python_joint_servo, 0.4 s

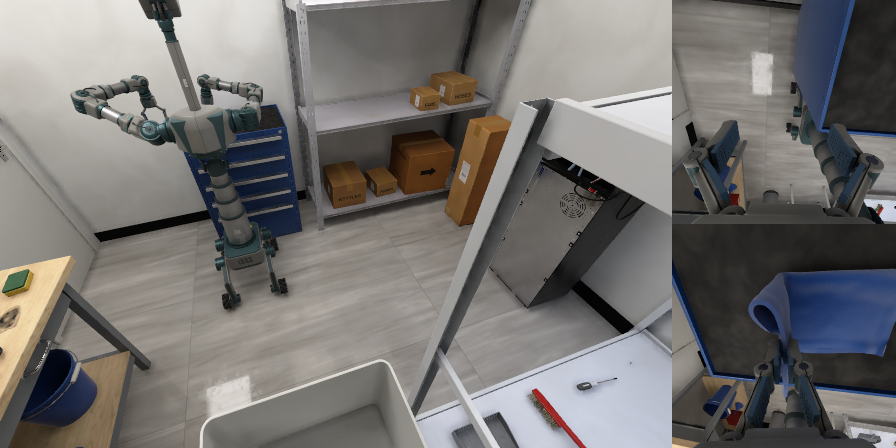R joints 95 17 -78 86 -86 94 -111, 510 13 1055, 0 17 -99, 1 -99 -17, 6. L joints 139 57 -125 109 -68 86 -133, 446 306 1104, 4 0 -100, 5 -100 0, 96. Torso joints 355. Base. Camera -1567 -235 1785, 72 -20 -67, -30 -95 -3
right.servo_j([1.649, 0.296, -1.360, 1.493, -1.495, 1.635, -1.936])
right.gripper.move(0.006)
left.servo_j([2.421, 0.988, -2.177, 1.904, -1.184, 1.508, -2.317])
left.gripper.move(0.096)
torso.move(0.355)
base.move(0.000, 0.000, 0.000)

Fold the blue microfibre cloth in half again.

right.servo_j([1.535, 0.524, -1.243, 1.634, -1.428, 1.497, -2.035])
left.servo_j([2.420, 0.990, -2.177, 1.904, -1.186, 1.508, -2.319])
